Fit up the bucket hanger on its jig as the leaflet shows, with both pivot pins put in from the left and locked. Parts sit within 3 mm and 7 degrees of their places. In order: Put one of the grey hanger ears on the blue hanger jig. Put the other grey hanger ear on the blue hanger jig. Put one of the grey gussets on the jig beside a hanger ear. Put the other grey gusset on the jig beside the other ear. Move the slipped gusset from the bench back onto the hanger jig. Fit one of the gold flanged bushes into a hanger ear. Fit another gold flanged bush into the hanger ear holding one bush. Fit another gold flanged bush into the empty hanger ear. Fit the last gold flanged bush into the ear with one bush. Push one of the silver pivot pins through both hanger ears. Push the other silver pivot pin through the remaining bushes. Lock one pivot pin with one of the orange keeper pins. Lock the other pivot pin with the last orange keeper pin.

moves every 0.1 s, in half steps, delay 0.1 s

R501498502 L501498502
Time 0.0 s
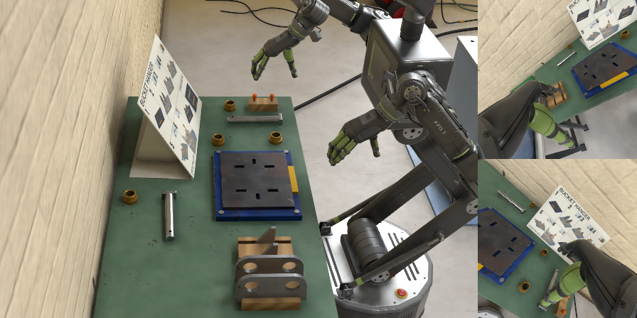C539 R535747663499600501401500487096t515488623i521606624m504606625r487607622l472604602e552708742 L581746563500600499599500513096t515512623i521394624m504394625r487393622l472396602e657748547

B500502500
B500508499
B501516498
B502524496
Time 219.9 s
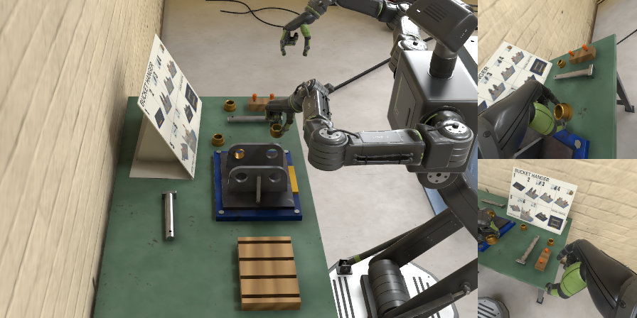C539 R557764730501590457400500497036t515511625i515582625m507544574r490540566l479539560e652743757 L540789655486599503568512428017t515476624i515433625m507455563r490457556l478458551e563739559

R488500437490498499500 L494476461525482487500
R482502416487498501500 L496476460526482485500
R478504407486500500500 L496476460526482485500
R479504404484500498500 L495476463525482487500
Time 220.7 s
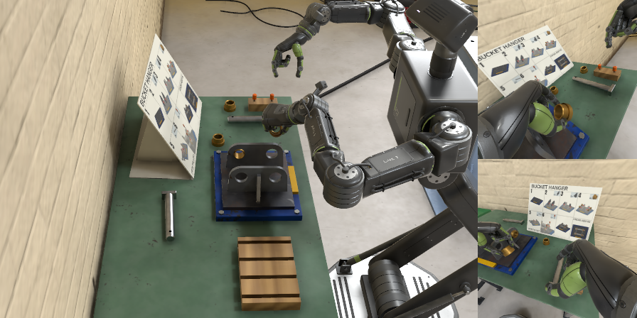C539 R548766693503580440400501496036t515511625i515582625m507544574r490540566l479539560e639740758 L537779640500592539588518457017t515476624i515433625m507455563r490457556l478458551e570747535

R479502404484500501500 L497476462525482487500
R479502404483500499500e434490490 L497478462525480487500
R479504404483500499500e431490485 L497478462525482487500
R480504403484500501500e424494482 L497476462525482487500
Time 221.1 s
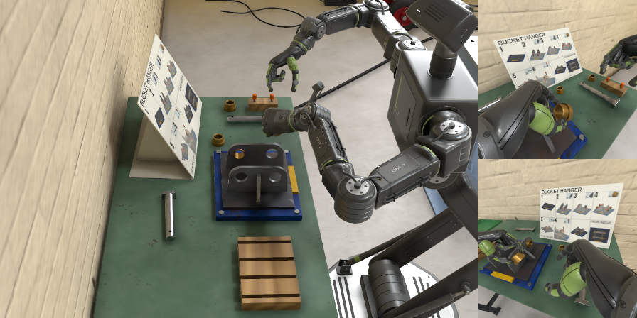C539 R542766672503572431400501496036t515511625i515582625m507544574r490540566l479539560e625739757 L536774632502583556595516473017t515476624i515433625m507455563r490457556l478458551e576750525

R480502403484500501500e420498475 L498478463526482485500
R480502406484500501500e418500469 L497478462525482487500
R480504406486500500500e418504465 L497478462525482487500
R479504404484500498500e417510460 L498478463525482487500
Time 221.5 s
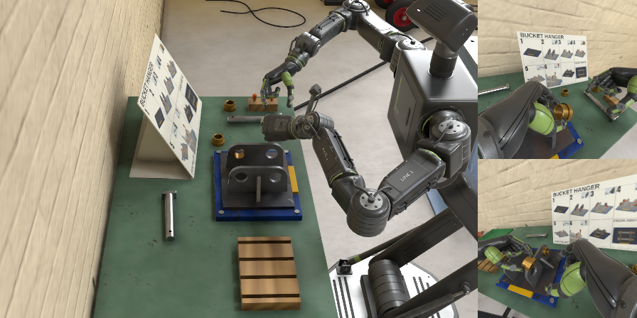C539 R538767651504563423400500495036t515511625i515582625m507544574r490540566l479539560e607738752 L535769625502571571599509489017t515476624i515433625m507455563r490457556l478458551e583752517

R480502413484500498500 L498480468523482488500
R485500429487500501500 L499482472520486490500
R492500455491502501500 L501488483513492494500
R498498482 L503492493505496497500
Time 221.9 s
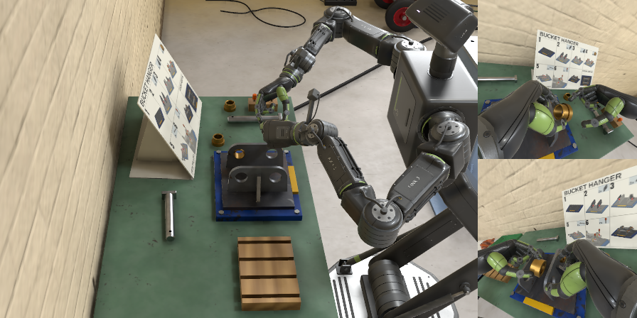C539 R533768633505555417400500494036t515511625i515582625m507544574r490540566l479539560e592742743 L534765619498558581600501502017t515476624i515433625m507455563r490457556l478458551e589755511

hold
L503498501t504480495i503518495
hold
R502498499
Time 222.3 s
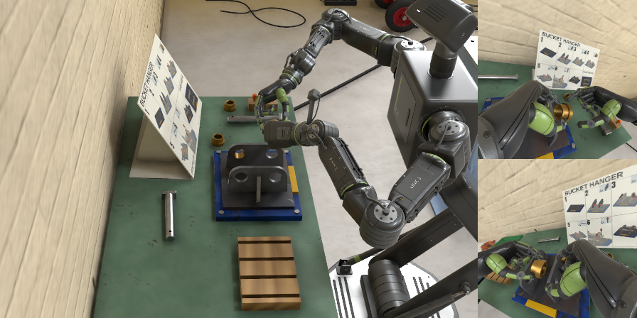C539 R533768632504555416400500495036t515511625i515582625m507544574r490540566l479539560e590743742 L534765618498558582600500503017t515476624i515433625m507455563r490457556l478458551e590755511

hold
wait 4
R503498501 L504496502
R502500503
hold
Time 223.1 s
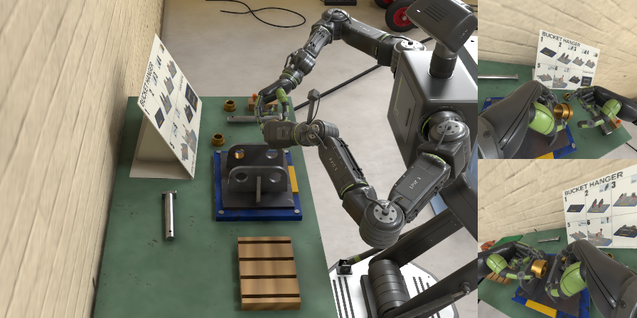C539 R533768632504555416400500495036t515511625i515582625m507544574r490540566l479539560e590743742 L534765619498558582600500503016t516475624i516432625m507455563r490457556l478458551e590755511

R503498501
hold
R503496498498500501500
R506498491493500500500
R509498485484500498500
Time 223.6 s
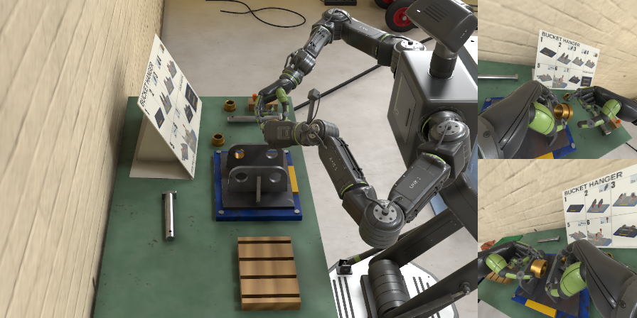C539 R533768633504554416400500495036t515511625i515582625m507544574r490540566l479539560e590743742 L534765619498558582600500503016t516475624i516432625m507455563r490457556l478458551e590755511

R509496477484500498500
R507492474488502500500
R506492477 L502498499
R504492483
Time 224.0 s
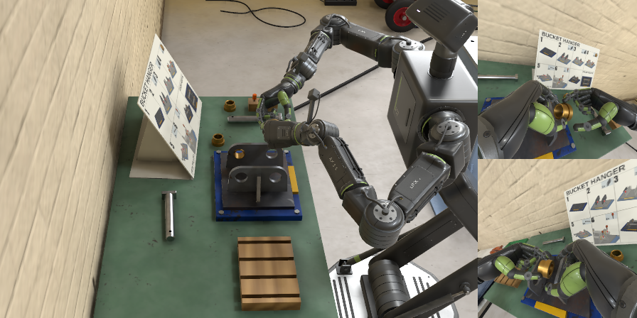C539 R534767628504546411400501496036t515511625i515582625m507544574r490540566l479539560e589748741 L534765619498558582600500503016t516475624i516432625m507455563r490457556l478458551e590755511

R503494491
hold
hold
hold
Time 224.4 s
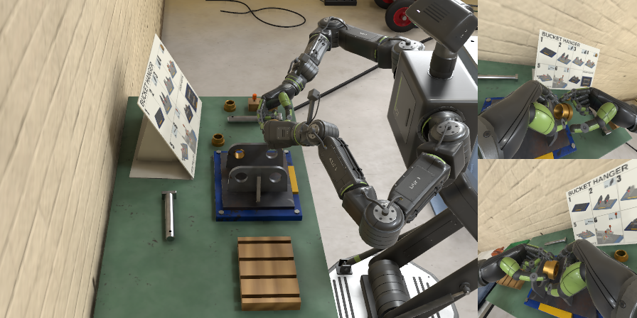C539 R535766626504545411400500496036t515511625i515582625m507544574r490540566l479539560e587749739 L534765619498558582600500503016t516475624i516432625m507455563r490457556l478458551e590755511

Rt500505500i500495500
hold
Rt500505500i500495500
Rt500504500i500495500
Rt500504500i500495500
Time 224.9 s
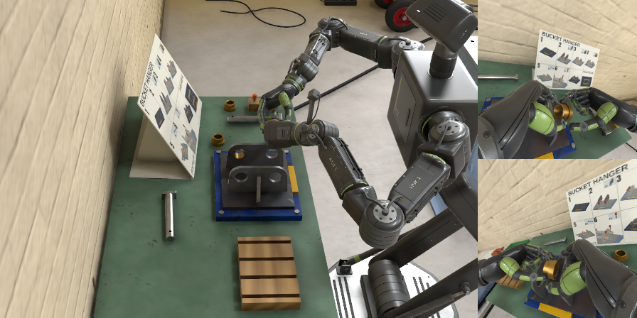C539 R535766626504545411400500496030t515516625i515578625m507544574r490540566l479539560e587749739 L534765619498558582600500503016t516475624i516432625m507455563r490457556l478458551e590755511

Rt500504500i500501500
R502498499t500505500i500501500
Rt500505500
Rt500505500
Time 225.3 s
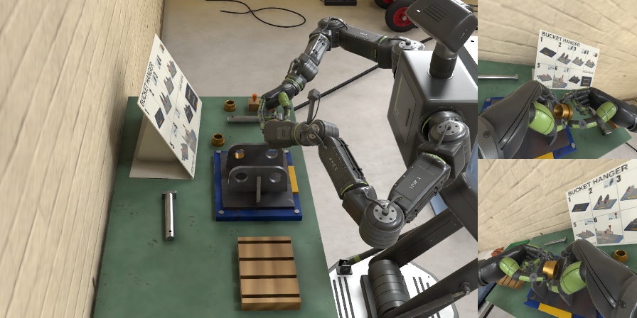C539 R535766626504545411400500496025t515521625i515577625m507544574r490540566l479539560e587749739 L534765619498558582600500502016t516475624i516432625m507455563r490457556l478458551e590755511

Rt500501500
Rt500509498i501490499m500500499r500500499l500500499
Rt501519495i502480496m500500497r500500497l500500497
Rt502526491i503474493l501500497
Rt502525492m500500497r500500497
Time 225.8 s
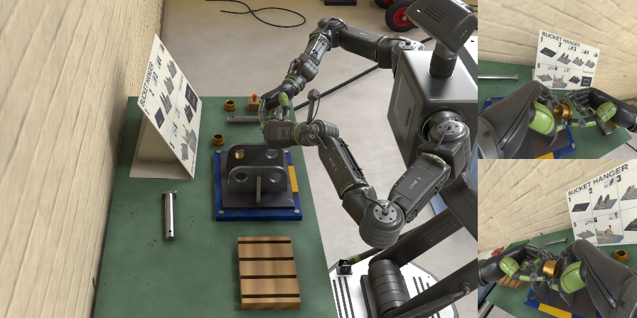C539 R535766626504545411400500496020t515524624i515575625m507544573r490540565l479539558e587749739 L534765619498558582600500503016t516475624i516432625m507455563r490457556l478458551e590755511

Rt502526492i503474493m500500497r500500497l501501498
Rt502525492m500500497l500500498
Rm500500497r500500497l500500498
Rm500500497r500500497l500500498
hold
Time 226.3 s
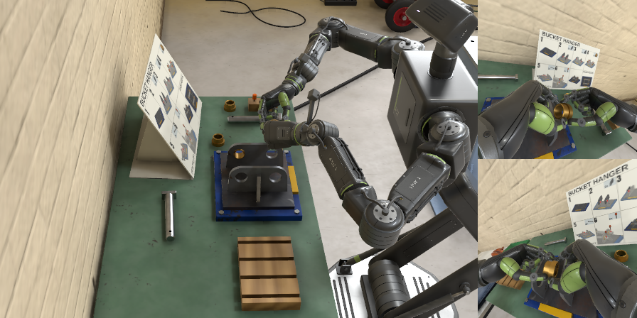C539 R535766626504545411400500496019t515525624i514574625m507544568r490540560l479540555e587749739 L534765619498558582600500503016t516475624i516432625m507455563r490457556l478458551e590755511

Rm500500497r500501498l500501498 Lt501490498i501510498
Lt500501500i500501500
Rm500500497l500501498 Lt500502500i500498500
Rm500501498r499501499 Lt500504500i500496500
Lt500508500i500492500m500501503r500501502l500501501
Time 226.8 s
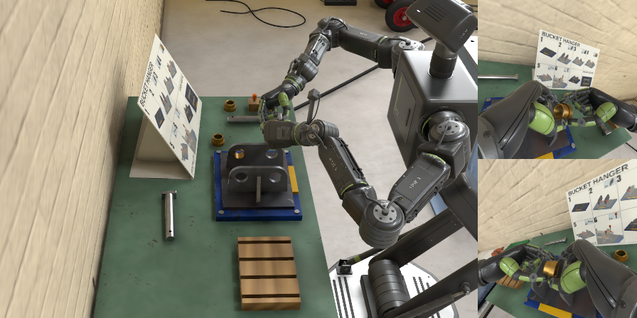C539 R535766626504545411400500496019t515525624i514574625m507544564r491541558l479541552e587749739 L534765619498558582600500503019t516477624i515430626m507455563r490457556l478458551e590755511

Lt499507500i500493500m500501507r500504504l501503503
Rt501517495i503483496r500501499l500501499 Lt499504500m500502507r500501505l501502505
Rt501510498i502490499m500500499 Lm499500506r500501503
Rr500501499 Lm499500505r500499505l500500502
